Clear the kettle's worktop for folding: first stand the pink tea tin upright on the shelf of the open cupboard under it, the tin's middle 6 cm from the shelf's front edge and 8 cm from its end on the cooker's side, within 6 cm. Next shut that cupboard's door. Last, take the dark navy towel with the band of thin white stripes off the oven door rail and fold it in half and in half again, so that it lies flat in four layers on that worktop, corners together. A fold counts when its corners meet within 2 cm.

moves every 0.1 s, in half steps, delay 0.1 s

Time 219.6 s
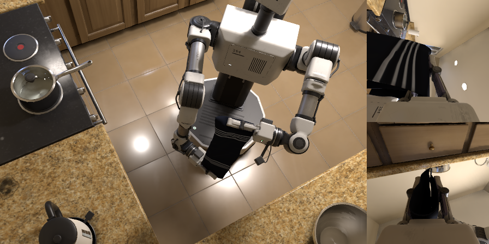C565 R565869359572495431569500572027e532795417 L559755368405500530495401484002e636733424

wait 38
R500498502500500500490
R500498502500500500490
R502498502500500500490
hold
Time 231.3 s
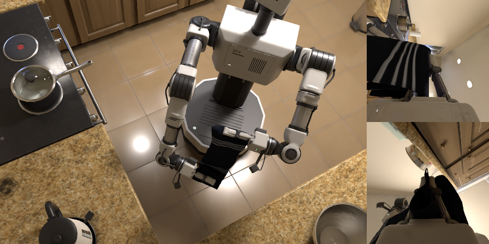C565 R556849345589503455521585548002e522787420 L558771366405497531500401490002e633738418

R491436480426486535500 L501556494
R492434485426486533500 L499554494497500504500
R494432489426486533500 L499552496495500503500
R496428489424488531500 L498550498495500503500
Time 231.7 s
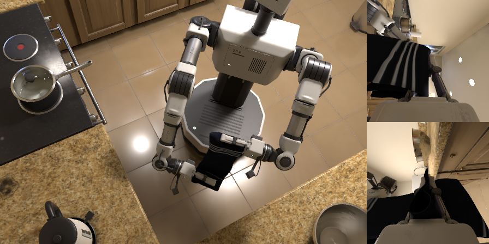C565 R554838340592505461496600505002e521784421 L558781364405495531502400492002e631743412

R495424491422488531500 L498546498497500504500
R497424493423488529500 L499542496497500504500
R497422493425488527500 L501542496497500504500
R499432496432490524500 L500540498
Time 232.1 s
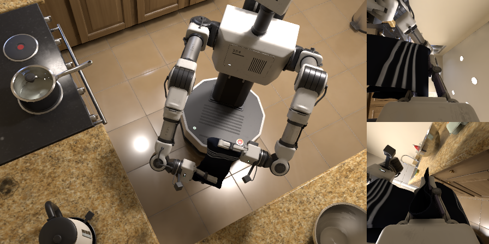C565 R553823338594507467476584452002e521779423 L557791363405493531505400494002e630749407

R500436500436492523500 L500540498498498502500
R502444502443494518500 L498536498496498501500
R503448505447494516500 L498532498
R505456507451494515500 L498526498498500502500
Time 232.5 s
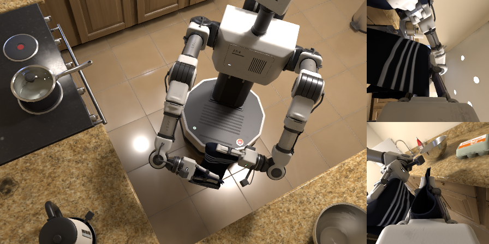C565 R552808336595509469468543415002e521774425 L557801362405492530507400497002e628754403

R507458507455496513500 L500520498
R509462509460496512500 L500514498
R510468512466496511500 L502508500
R507478509479498507500
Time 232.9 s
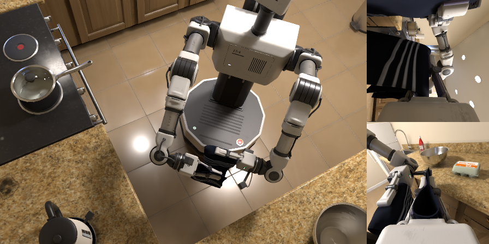C565 R553799337595508470469510406002e522769427 L556806361405491530508400497002e628758401

R503492505491500503500
hold
hold
hold
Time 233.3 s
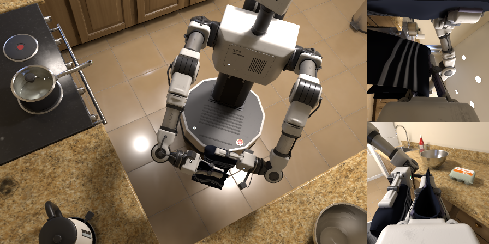C565 R554797338595509469469500405002e523767428 L557806361405492530508400497002e628758401

hold
hold
hold
hold
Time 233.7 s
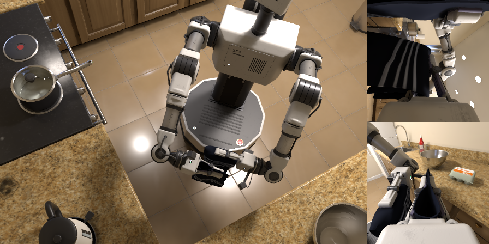C565 R554797338595509469469500405002e523767428 L557806361405492530508400497002e628758401

hold
hold
hold
hold
hold
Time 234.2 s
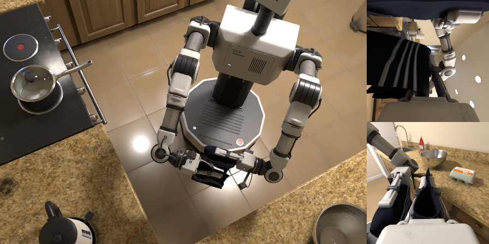C565 R554797338595509469469500405002e523767428 L557806361405492530508400497002e628758401

hold
hold
R505500509 L500492502500500500510
R510500516 L500486502500500500530
R513502522 L499478504
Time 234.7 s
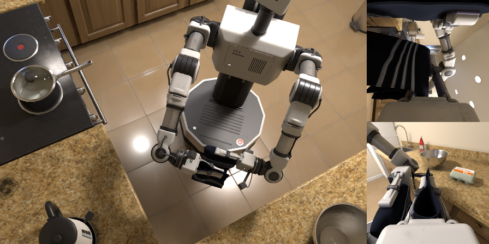C565 R554797339595508469469500405002e523767428 L556806361405492530508400497011e628758401

R513502522 L501474504500500502536
R511502522 L501472504
R511502524 L500472502500500500533
R510502526 L495472503
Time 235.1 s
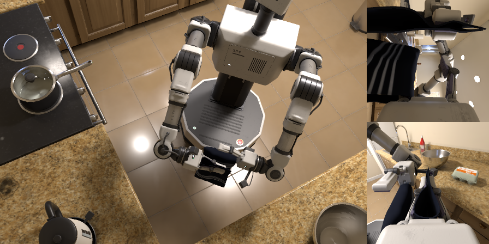C565 R557798343595508469469500405002e525763430 L556801361405491530509400497060e628755402

R512500526 L493472505
R512500528 L495482505
R512498530498498502500
R511498532
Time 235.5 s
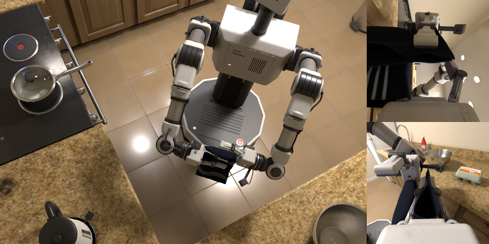C565 R558798347595508469469500405002e526758432 L555797361405492531508400497077e628753405

R511498534496498501500
R512498538496498501500
R512498540493498503500
R512498540493498503500
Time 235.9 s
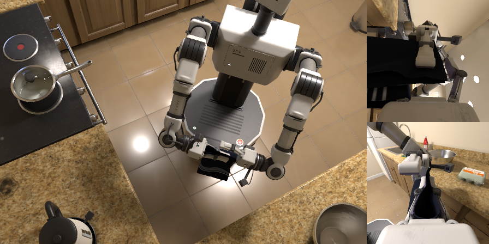C565 R561799355595508469469497405002e528753436 L555797361405491530508400497077e628753405

R512500538493498503500
R513500536491498503500
R513500536491498503500
R513500536489498504500
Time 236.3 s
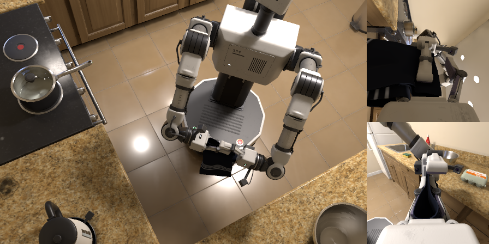C565 R563799362595508469470491405002e530748440 L555797361405491530508400497077e628753405

R513500534487498504500
R515500535485498506500
R515504533483496505500
R514504530483496505500
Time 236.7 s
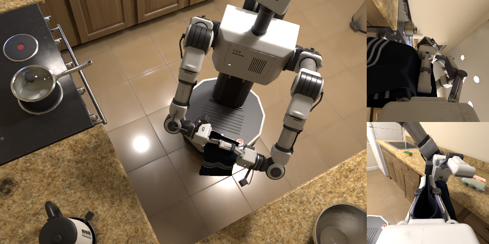C565 R566799369595509469471481406002e533743443 L555797361405491530508400497077e628753405

R512504528485498506500
R510502526487498504500
R509502522490498502500
R506502515
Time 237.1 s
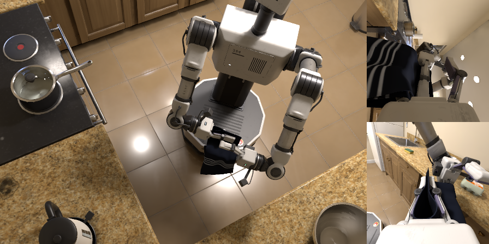C565 R568800374595508469473470408002e535741445 L555797361405491530508400497077e628753404

R502502510
R501500506
hold
hold
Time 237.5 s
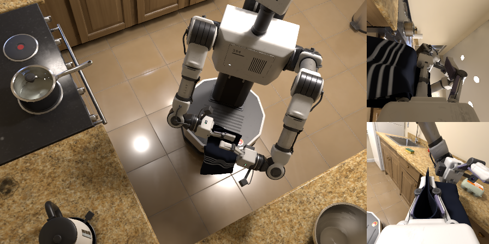C565 R569801375595508469473469409002e535741446 L555797361405491530508400497077e628753404

hold
hold
hold
hold
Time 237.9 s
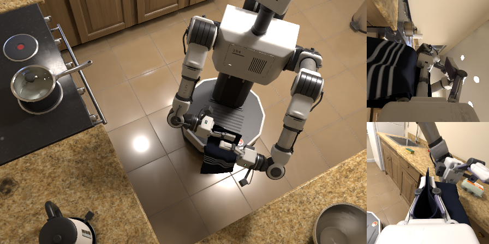C565 R569801375595508470473469409002e535741446 L555797361405491530508400497077e628753405

hold
hold
hold
hold
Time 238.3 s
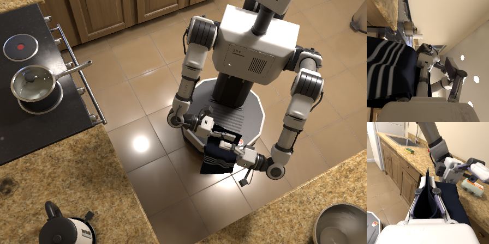C565 R569801375595508470473469409002e535741446 L555797361405491530508400497077e628753405

L502500502500500500480
R501498506 L504508501
R503500509 L508518499500500500460
L508524499500500500472
L506526501500500500477
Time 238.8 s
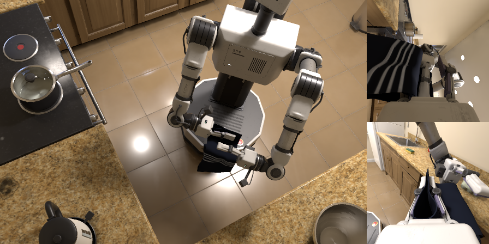C565 R569801376595508469473469409002e536740446 L556799361405491530508400497035e628754404

R502498502 L502526502
L499524504500500500480
L501518504
L502510502
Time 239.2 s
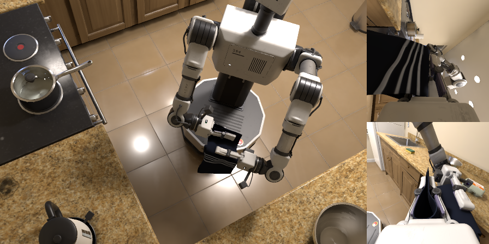C565 R569801376595508470473469409002e536740446 L556804361405491530508400497003e628757401

L502504500
hold
hold
hold
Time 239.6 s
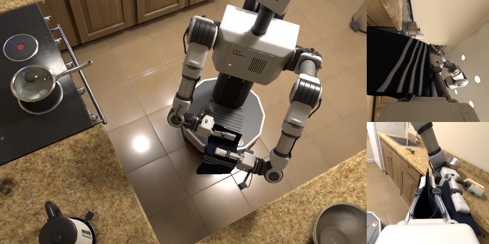C565 R569801376595508470473469409002e536740446 L557806361405491530508400497003e628758401

hold
hold
hold
hold
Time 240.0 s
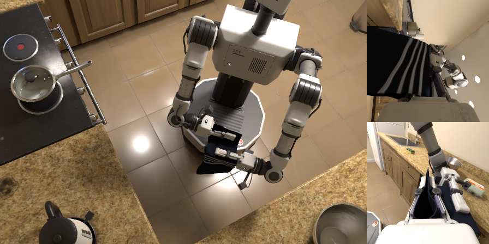C565 R569801376595508470473469409002e536740446 L557806361405491530508400497003e628758401

hold
hold
hold
hold
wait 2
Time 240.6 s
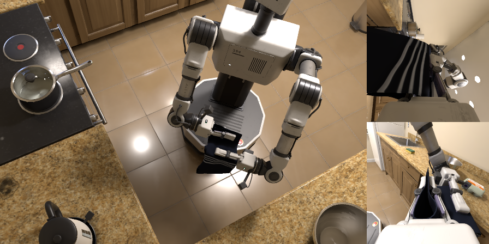C565 R569801376595508470473469409002e536740446 L557806361405491530508400497003e628758401

hold
hold
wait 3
R501498504500500502512
R501496506500500502528
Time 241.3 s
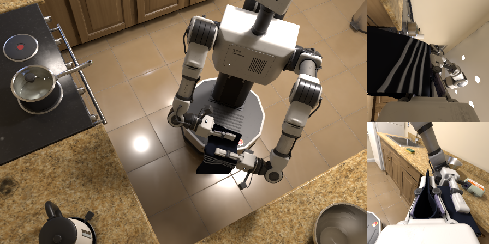C565 R569801376595508470473469409002e536740446 L557806361405491530508400497003e628758401

R501494508
R501492508500500500528
R500490512502500498500
R498486516504500499522
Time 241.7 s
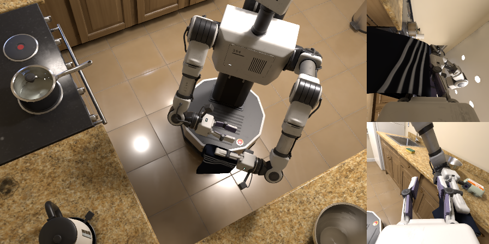C565 R569800377595509470474469409042e536739447 L557806361405491530508400497003e628758401

R493484519509500497500
R488484523513502496506
R482492526521502493500
R477498529532502489500
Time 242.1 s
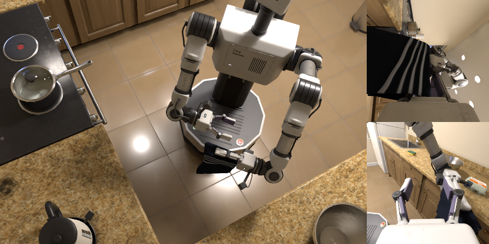C565 R567797381595509469472477407067e535737451 L557806361405491530508400497003e628758401

R467500531549504485500
R462500535562504481500
R459502532570506478500
R462504526572506477503
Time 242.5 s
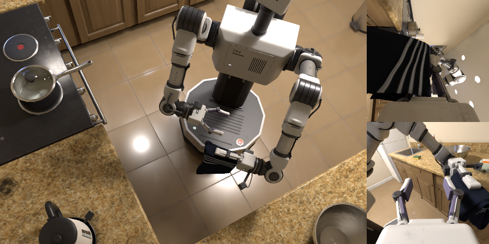C565 R560797388595508470469516406067e526735455 L557806361405491530508400497003e628758400

R463510519578506478500
R466518513583506474500
R466532509591508472500
R467542507598508470500
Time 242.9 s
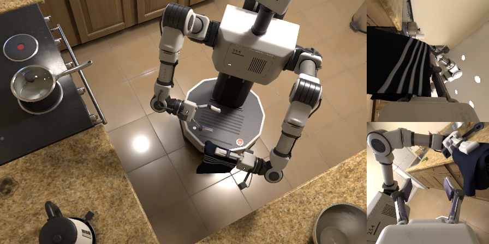C565 R552800391595508469473569433070e515736459 L556806361405491530508400497003e628758400

R467550505602508469500
R469554503604510467500
R476554500604510469500
R483554495602508469500
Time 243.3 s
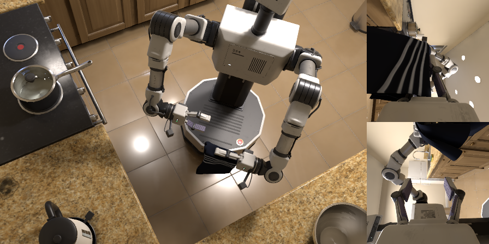C565 R545811392595508469492600499070e505743456 L556806361405491530508400497003e628758401

R487552490600508469500
R489552482602508471500
R488552474602510471500
R486554470598510470500
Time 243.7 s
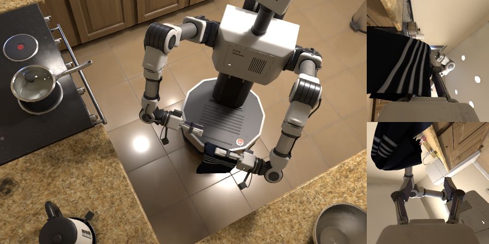C565 R541823388595509470514574566070e500751450 L556806361405491530508400497003e628758401

R489546468585508475500
R490538470572506479500
R496530473557506482500
R502524476543506486500
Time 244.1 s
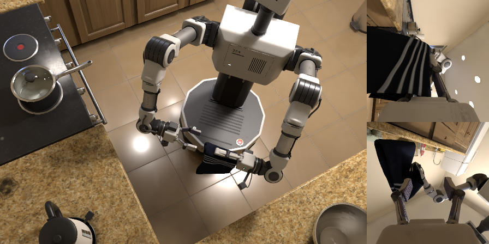C565 R539832382595509471527522594070e500761442 L556806361405491530508400497003e628758401

R510516477530504490500
R511510479521504495500
R510506487
hold
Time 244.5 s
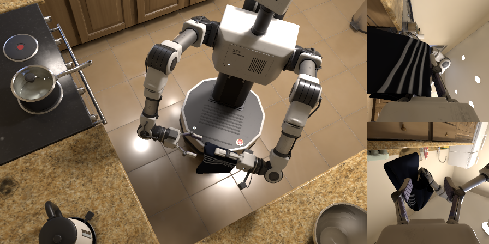C565 R540836377595509470530501595070e502766437 L556806361405491530508400497003e628758401

R502498500500500500500
hold
R502498502
hold
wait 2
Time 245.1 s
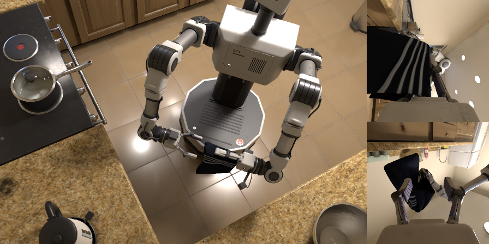C565 R540836377595509470530500595070e503766436 L556806361405491530508400497003e628758401

hold
hold
R504498503
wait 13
R517500496500500500503
R534502491500500500505
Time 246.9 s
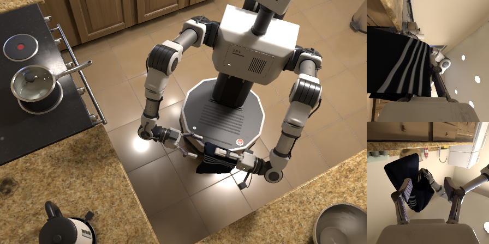C565 R540836377595509470530500595070e503766436 L556806361405491530508400497003e628758401

R542502488
R540500488
R536498489
R532496489
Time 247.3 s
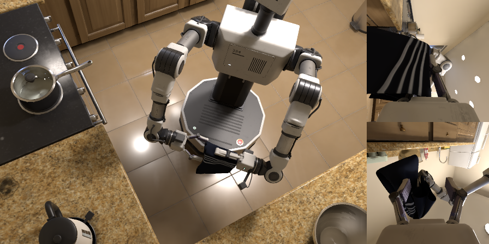C565 R548836374595509470530500595075e510766433 L556806361405491530508400497003e628758401

R529490484
R523482481
R517472484
R511464492
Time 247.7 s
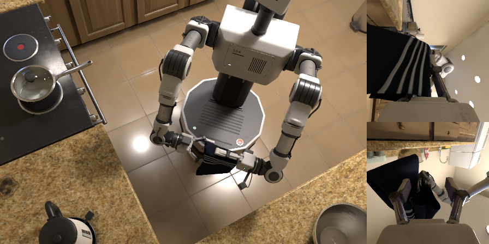C565 R553835370595509470530500595075e516765431 L556806361405491530508400497003e628758401

R509458497 L501498504
R508460499
R508464499
R510472498
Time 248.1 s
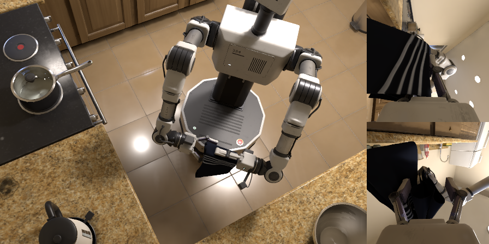C565 R555827369595509470530500595075e519760433 L557806361405491530508400497003e628758401

R517480496
R523490495500500500496
R525496496
R521496493498500500490
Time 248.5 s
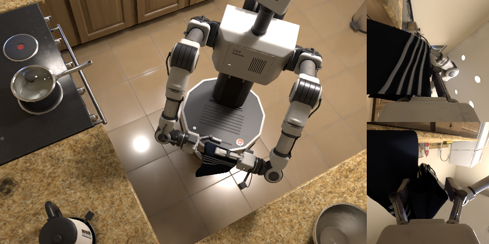C565 R558823368595509470530500595072e522758434 L556806361405491530508400497003e628758401

R517498495
R510498498
hold
hold
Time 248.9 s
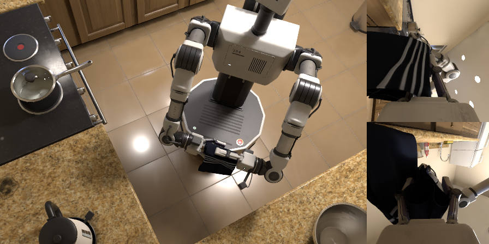C565 R562823366595509470530501595062e526758432 L557806361405491530508400497003e628758401

hold
hold
hold
hold
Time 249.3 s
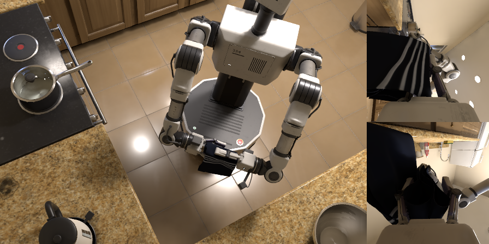C565 R562823366595509470530501595062e526758432 L557806361405491530508400497003e628758401

hold
hold
hold
hold
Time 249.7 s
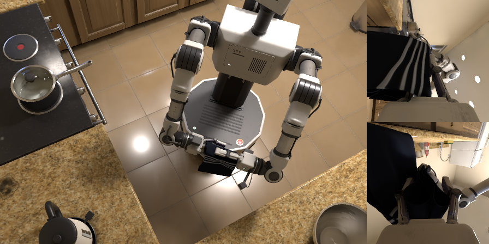C565 R562823366595509470530501595062e526758432 L557806361405491530508400497003e628758401

hold
hold
hold
hold
hold
